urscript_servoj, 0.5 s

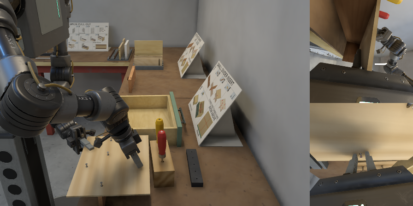R joints 47 49 -84 107 -44 -42 103, 459 -268 907, 34 13 -93, -36 93 0, 24. L joints -4 -1 -79 63 36 24 -78, 272 -172 888, 68 -73 0, 0 0 100, 5. Torso joints 940. Base. Camera 530 -995 1469, -1 91 -42, 100 2 0
servoj([0.8216, 0.8555, -1.4670, 1.8648, -0.7727, -0.7258, 1.8011]) # right
rq_move(200) # right
servoj([-0.0674, -0.0229, -1.3869, 1.1062, 0.6241, 0.4165, -1.3700]) # left
rq_move(244) # left
set_torso([0.940])
set_base([0.000, 0.000, 0.0000])

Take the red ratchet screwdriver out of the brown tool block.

servoj([0.8675, 0.8586, -1.4798, 1.9059, -0.8383, -0.7369, 1.8988]) # right
servoj([-0.0658, -0.0203, -1.3883, 1.1105, 0.6220, 0.4138, -1.3696]) # left
rq_move(255) # left
set_base([0.000, 0.000, -0.0002])
